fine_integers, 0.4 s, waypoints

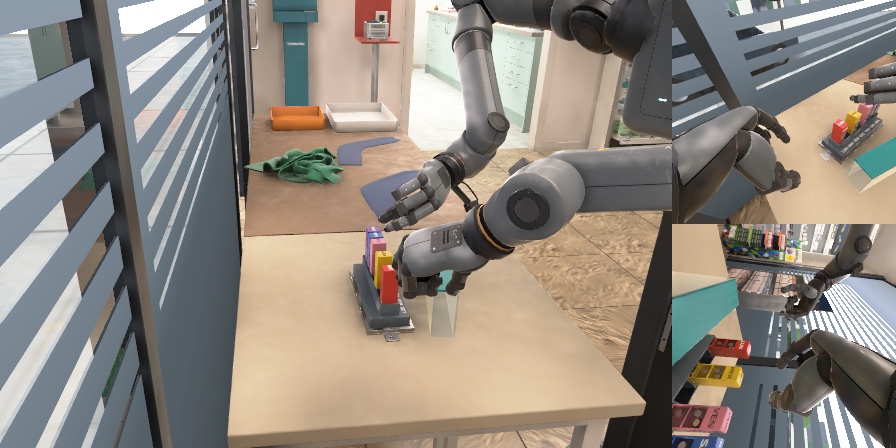R 425 -348 175, 78 -42 -47, 58 76 29, 20, tips 17 21 123, 26 71 125, 6 44 74, -13 40 66. L 531 -158 172, -32 -29 -90, -68 73 1, 28, tips 17 -16 123, 26 -77 125, 6 -44 75, -13 -40 66. Base. Camera 1042 281 552, -57 -72 -40, -78 62 1
42506,-34820,17547,8262,18862,-1029,1994,1661,2104,12345,2575,7140,12471,560,4355,7446,-1312,4037,6640,53056,-15795,17170,9942,-25279,2130,2762,1677,-1603,12348,2623,-7652,12500,560,-4377,7457,-1312,-4038,6640,0,0,0

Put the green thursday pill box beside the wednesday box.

42532,-34837,18619,8257,18852,-1029,1961,1686,2074,12340,2569,7150,12467,560,4361,7398,-1328,4024,6589,53008,-15731,17253,9950,-25289,2128,2781,1683,-1579,12348,2675,-7653,12499,560,-4378,7468,-1335,-4037,6557,0,0,2
